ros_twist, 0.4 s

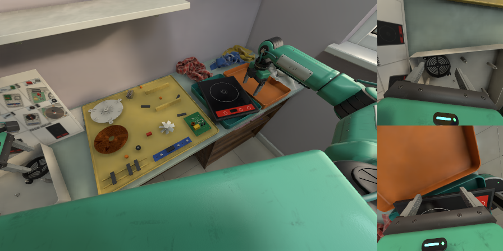R 618 -469 886, 0 0 -100, -100 -7 0, 100. L 394 551 896, 0 0 -100, -96 -28 0, 81. Base. Camera 123 -13 1359, 54 -11 -83, -20 -98 0

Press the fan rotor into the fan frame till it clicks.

right_twist: {linear: {x: 0.000, y: 0.000, z: 0.000}, angular: {x: 0.00, y: 0.00, z: 0.00}}
right_gripper: {position: 0.100}
left_twist: {linear: {x: 0.046, y: -0.261, z: 0.000}, angular: {x: 0.01, y: 0.00, z: -0.52}}
left_gripper: {position: 0.034}
cmd_vel: {linear: {x: 0.000, y: 0.000}, angular: {z: 0.000}}
